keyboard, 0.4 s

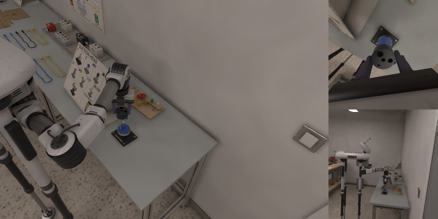R -124 753 715, 0 100 0, 100 1 5, 55. Base. Camera 935, 7 71 70, 100 -10 0

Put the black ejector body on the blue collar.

> d4 f17 s3 q1 x10
